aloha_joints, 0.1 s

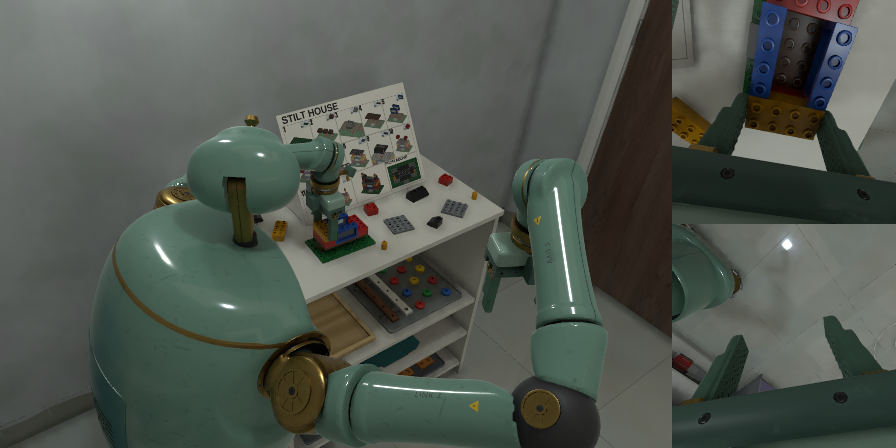R joints 155 57 -101 104 -115 145 -68, 458 -301 318, 0 0 -100, 87 -49 0, 73. L joints 85 57 -60 118 131 -132 101, 496 272 69, 1 0 -100, -6 -100 0, 63. Torso joints 146. Base. Camera -118 -631 926, 46 64 -61, 82 -57 2
[1.484, 0.993, -1.039, 2.052, 2.289, -2.304, 1.762, 0.58, 2.711, 0.996, -1.757, 1.811, -2.012, 2.524, -1.182, 0.66, 0.146, 0.000, 0.000, 0.000]

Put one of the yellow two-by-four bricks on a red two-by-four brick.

[1.456, 0.990, -1.038, 2.049, 2.258, -2.292, 1.748, 0.48, 2.712, 0.991, -1.758, 1.806, -2.012, 2.526, -1.184, 0.66, 0.145, 0.000, 0.000, 0.000]
